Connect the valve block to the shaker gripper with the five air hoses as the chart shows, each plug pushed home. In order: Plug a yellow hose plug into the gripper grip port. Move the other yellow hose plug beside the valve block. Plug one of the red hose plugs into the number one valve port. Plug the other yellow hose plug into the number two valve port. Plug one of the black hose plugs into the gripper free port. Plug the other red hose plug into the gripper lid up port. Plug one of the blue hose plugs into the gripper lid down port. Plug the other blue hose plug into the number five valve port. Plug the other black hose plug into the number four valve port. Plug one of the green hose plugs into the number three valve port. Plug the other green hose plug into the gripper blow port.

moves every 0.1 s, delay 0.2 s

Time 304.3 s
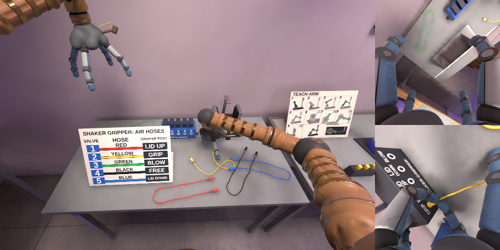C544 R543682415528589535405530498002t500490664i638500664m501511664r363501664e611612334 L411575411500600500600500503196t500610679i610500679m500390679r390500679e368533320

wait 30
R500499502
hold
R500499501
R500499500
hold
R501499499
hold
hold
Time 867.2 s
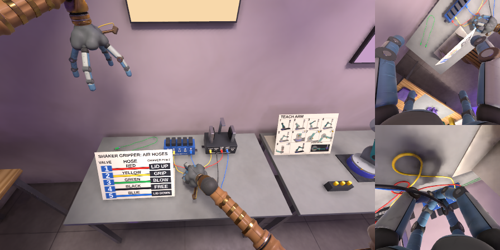C544 R503722383466565568448427544006t500489674i512495674m502515677r489499674e593673253 L411575411500600500600500503196t500610679i610500679m500390679r390500679e369533319

hold
Rt500504498i489505494m498484490r512501494
R501498499501499498500t500505497i487505493m498482489r513501493
R502495500503498496500r513501492
R503493500504498494500i487506492
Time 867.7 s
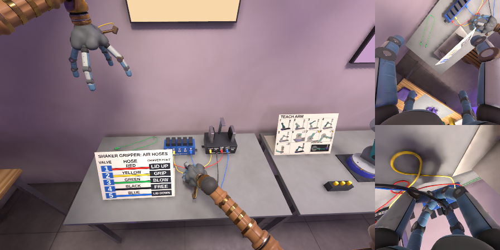C544 R503721383467565568446427543006t500490674i512495674m502515677r490499674e593673253 L411575411500600500600500503196t500610679i610500679m500390679r390500679e369533319

R503491500504497492500t500506497i486506491m498481488r514502491
R503491500505496491500t500507496i484506490m498479487r516502490e493502499
R503491500505496491500t500508495i483506489m498478486r517501489e489503495
R502490500505497491500t500510493i480505486m498475483r520501486
R501491500505497491500t500511493i479506485m498474482r521501485
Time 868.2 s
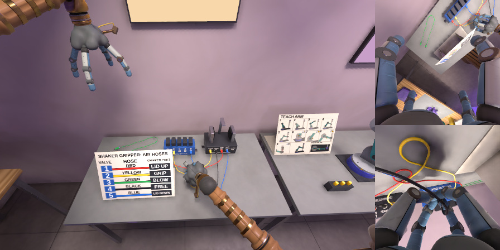C544 R505718383471564572435432534005t500490674i511495674m502514677r490499674e593674253 L411575411500600500600500503196t500610679i610500679m500390679r390500679e369533319

R502493502505497491500
R503494502505496491500
R503494501505496491500
R503494500505497492500e494502498
R502495500505497492500e490503494
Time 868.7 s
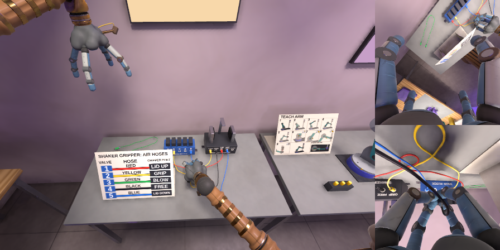C544 R506714385477562575421443523004t500491673i511495674m502514677r490499674e591674253 L411575411500600500600500503196t500610679i610500679m500390679r390500679e369533320

R502496501505497491500
R501497501505496491500
R502498501505496491500
R502498501505497491500
R500498501505497491500
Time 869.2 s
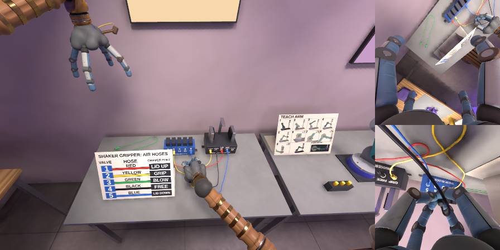C544 R506712386482558580411455512004t500491673i511495674m502514677r490499674e590675252 L411575411500600500600500503196t500610679i610500679m500390679r390500679e369533320

R500498500506496491500
R501498501506496491500
R502498501505496491500e494502498
R501498502505497492500e490503495
R501499502505497492500
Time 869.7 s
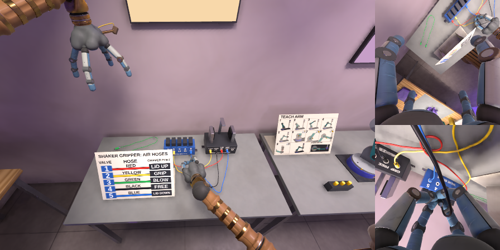C544 R507711387486552584404471502004t500491673i511495674m502514677r490499674e590674253 L411575411500600500600500503196t500610679i610500679m500390679r390500679e369533320

R500500501505496491500
R500499501505496491500
R500499502505497491500
R500499502505497491500
R500499501505496492500
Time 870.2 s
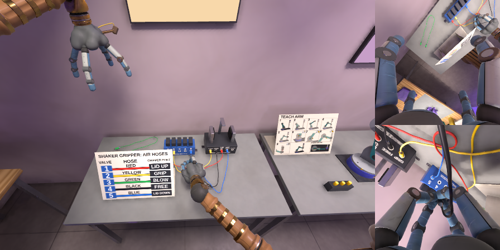C544 R507710389488547588401488493004t500491673i511495674m502514677r490499674e588675252 L411575411500600500600500503196t500610679i610500679m500390679r390500679e369533320

R500499501505496492500
R500499502505496491500e492502498
R500499503505496491500e488503494
R500499503505497491500
R499500503505497491500r521500485
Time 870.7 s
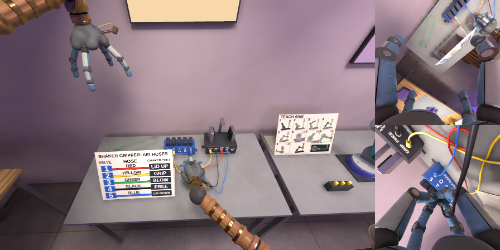C544 R506710390489540591401507485004t500491673i511495674m502514677r490499674e587675252 L411575411500600500600500503196t500610679i610500679m500390679r390500679e369533319

R498501503505496492500
R499501504505496492500
R499502505505496491500
R499503505506496491500
R499503505506496491500
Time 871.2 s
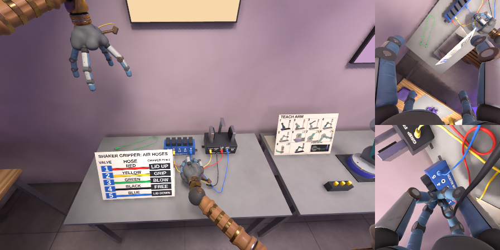C544 R505711393489534594405525480004t500491673i511495674m502514677r490499674e584676251 L411575411500600500600500503196t500610679i610500679m500390679r390500679e369533320

R498503505505497491500
R498504505505497492500
R497505506505496492500
R497505506505496491500
R497505506505496491500e482503498
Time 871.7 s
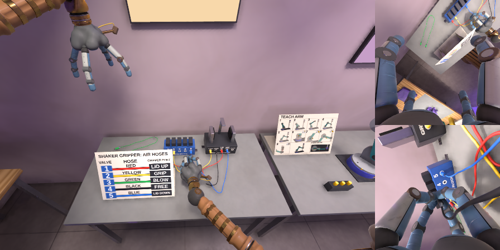C544 R503713397488526596413543477004t500491673i511495674m502514677r490499674e581676252 L411575411500600500600500503196t500610679i610500679m500390679r390500679e369533320

R497505507505497492500
R498504506504497493500
R498503503502498495500
R500501501501499498500
hold
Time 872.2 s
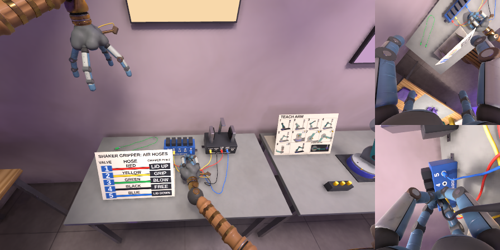C544 R501716401485520597423559476004t500491673i511495674m502514677r490499674e574677252 L411575411500600500600500503196t500610679i610500679m500390679r390500679e369533320

Ri479507486
hold
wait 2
R501500500
R500502501
R499503501500501499500
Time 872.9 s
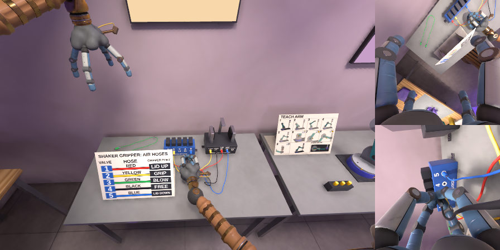C544 R501716401485520597423559475004t500491673i511495674m502514677r490499674e573678252 L411575411500600500600500503196t500610679i610500679m500390679r390500679e369533320

R499504501
R499504501500502500500
R499503502500502500500
R499503502500501499500
R499503502500501499500
